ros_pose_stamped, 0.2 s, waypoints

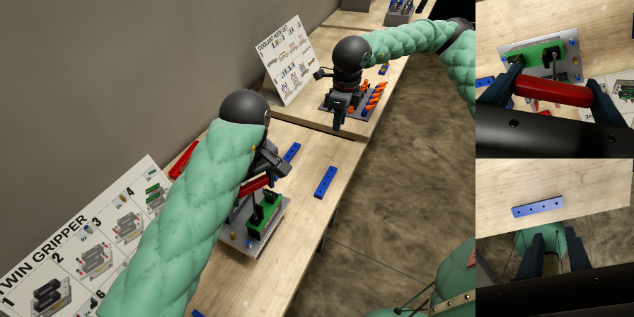R 524 -271 219, -1 1 -100, -1 -100 -1, 28. L 600 94 257, 0 0 -100, 45 89 0, 83. Base. Camera 376 408 738, 45 -56 -70, -83 -54 -11
right_pose: {position: {x: 0.5236, y: -0.2706, z: 0.2188}, orientation: {x: -1.000, y: 0.007, z: 0.005, w: 0.004}}
right_gripper: {position: 0.0278}
left_pose: {position: {x: 0.6005, y: 0.0943, z: 0.2570}, orientation: {x: -0.233, y: -0.972, z: -0.001, w: 0.000}}
left_gripper: {position: 0.0831}
base: {forward: 0.0000, left: 0.0000, turn_left: 0.000}

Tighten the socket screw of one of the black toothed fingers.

right_pose: {position: {x: 0.5236, y: -0.2707, z: 0.2188}, orientation: {x: -1.000, y: 0.007, z: 0.005, w: 0.005}}
left_pose: {position: {x: 0.5997, y: 0.0959, z: 0.2667}, orientation: {x: -0.182, y: -0.983, z: 0.000, w: -0.002}}
left_gripper: {position: 0.0601}
